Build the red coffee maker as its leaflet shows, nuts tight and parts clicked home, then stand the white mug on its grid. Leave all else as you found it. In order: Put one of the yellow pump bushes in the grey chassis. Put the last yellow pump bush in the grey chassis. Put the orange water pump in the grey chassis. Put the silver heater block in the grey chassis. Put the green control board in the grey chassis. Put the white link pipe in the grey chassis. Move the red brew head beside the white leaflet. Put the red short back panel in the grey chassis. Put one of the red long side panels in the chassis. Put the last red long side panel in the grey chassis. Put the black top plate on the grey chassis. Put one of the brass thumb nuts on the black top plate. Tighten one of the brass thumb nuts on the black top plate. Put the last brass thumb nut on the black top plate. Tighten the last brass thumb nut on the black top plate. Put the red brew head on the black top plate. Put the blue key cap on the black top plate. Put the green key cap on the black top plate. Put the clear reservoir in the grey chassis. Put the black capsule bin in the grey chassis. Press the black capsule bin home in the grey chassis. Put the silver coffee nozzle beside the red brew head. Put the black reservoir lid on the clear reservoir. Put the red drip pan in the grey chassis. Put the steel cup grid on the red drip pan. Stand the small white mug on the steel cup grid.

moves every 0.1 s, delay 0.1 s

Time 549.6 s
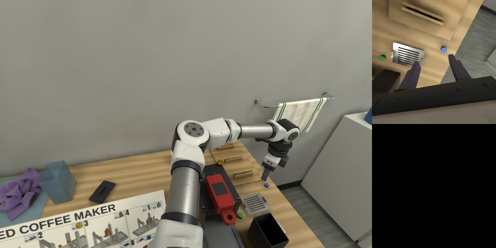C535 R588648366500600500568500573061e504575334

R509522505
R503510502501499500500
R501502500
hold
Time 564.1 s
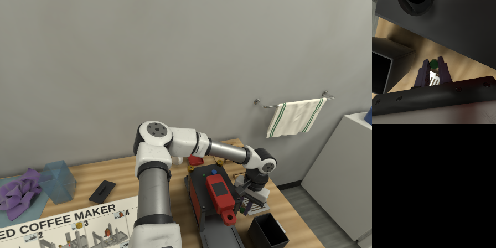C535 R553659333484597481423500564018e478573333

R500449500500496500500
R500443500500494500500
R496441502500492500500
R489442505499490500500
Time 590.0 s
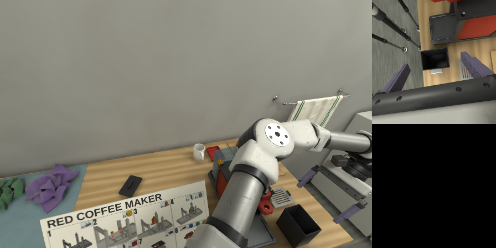C535 R601628321447583483470500595110e542563319

R502523499
R500511500
hold
hold
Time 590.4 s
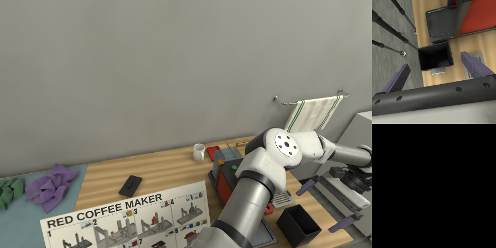C535 R602636321445582485473500596110e547568317

hold
R497511501500501499500
R495521501
R496524501
R499522500501500500500
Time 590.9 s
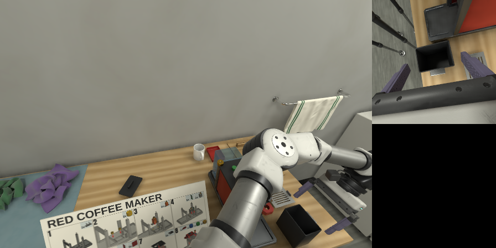C535 R601641321445582485474500597110e546571319

R500518500
R500514500
R500508500
hold
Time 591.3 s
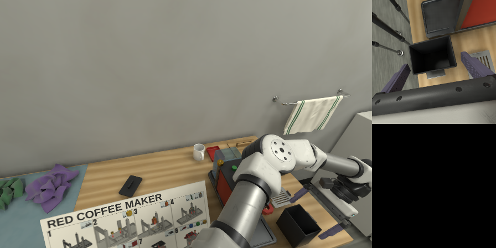C535 R601648321445582486474499597110e547574319

hold
hold
R500486500
R500472500
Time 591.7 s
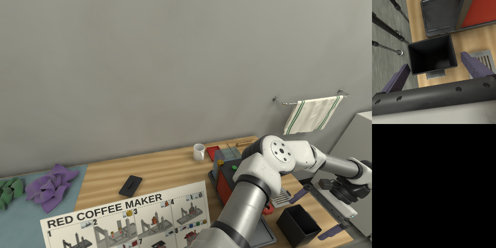C535 R600647321445582486474499597110e547573318

R503468500
R504474500499499500500
R504485500
R501495500
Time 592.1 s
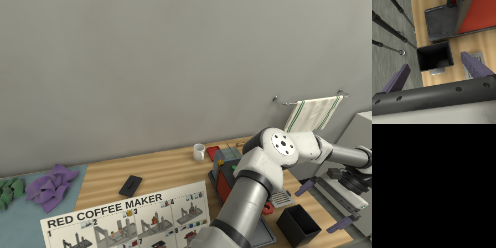C535 R602636321446583485473500596110e546568318

hold
R500500500
R500502500
R500512500
R500522500
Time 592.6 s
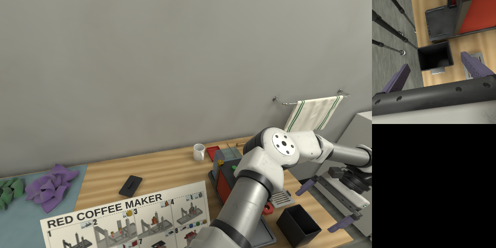C535 R602638321446583485473500596110e547569318

R500525500501501501500
R500522499
R500519499
R500515500
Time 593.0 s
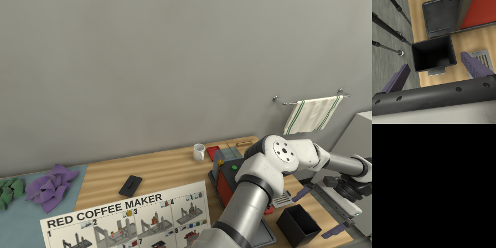C535 R602647321445582486474499597110e548574318

R500508500
hold
hold
hold
hold
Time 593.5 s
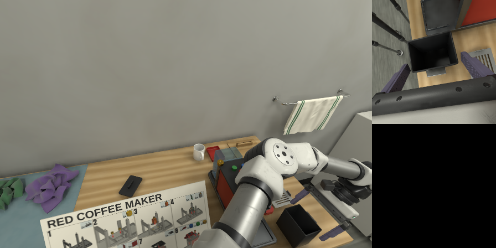C535 R602649321445582486474499597110e548575318

R500500500500500500460
R500500500500500500460
R500500500500500500460
hold
R500500500500500500460
R500500500500500500460
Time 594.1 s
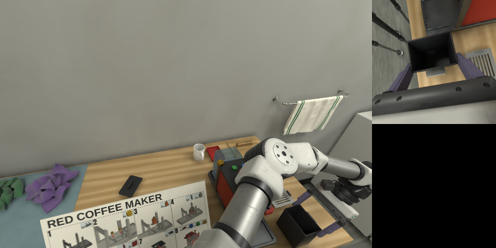C535 R602649321445582486474499597090e548575318

R500500500500500500490
R500500500500500500490
R500496500500500500490
R500489500
R500481500
R500475500
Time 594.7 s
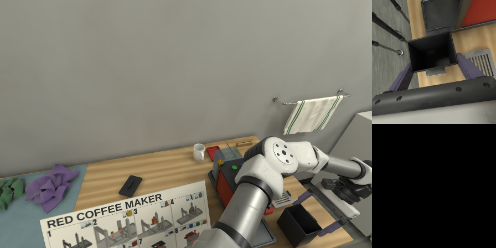C535 R602647321445582486474499597089e548574318

R500478500
hold
R500498500
hold
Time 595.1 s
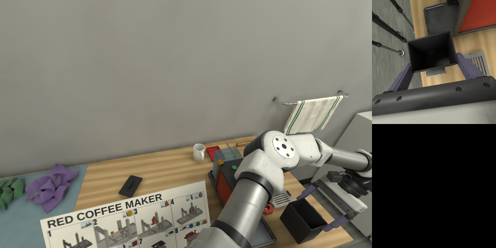C535 R602640321445582486474499597089e547570318

hold
R495489492500511500500e496485499
R489480483500523500500e492471498
R482483472500533500500e488471500
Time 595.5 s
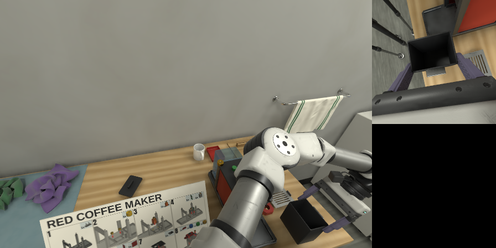C535 R600637318444582493486499599089e546568317

R477492466499539500500e487474500
R473498467499541501500
R468499470500541501500
R463500477500542500500
